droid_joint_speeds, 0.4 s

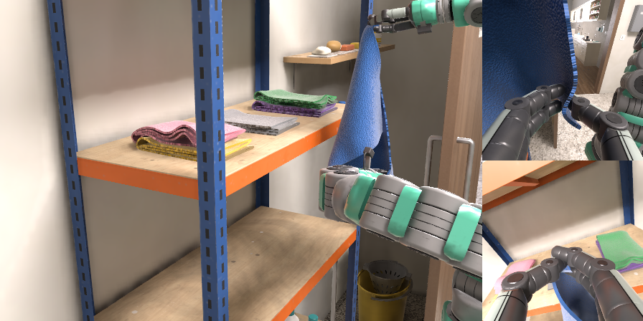R joints -48 -8 -4 17 130 -26 -35, 381 -169 1642, 98 -13 -17, -18 -94 -31, 0, tips 0 -1 143, 12 -5 143, -12 5 147. L joints -27 -1 30 29 23 20 -6, 327 -152 1254, -33 -93 -18, -94 34 0, 0, tips 0 9 146, 12 -4 148, -12 -6 148. Camera 246 1157 1671, 33 -90 -28, -94 -34 -1

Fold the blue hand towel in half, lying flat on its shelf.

[0.00, 0.00, 0.00, 0.00, 0.00, 0.00, 0.00, 1.00, 0.000, 0.000, 0.000, 0.000, 0.000, 0.000, 0.000, 0.000, 0.000, 0.00, 0.00, 0.00, 0.00, 0.00, 0.00, 0.00, 1.00, 0.000, 0.000, 0.000, 0.000, 0.000, 0.000, 0.000, 0.000, 0.000]
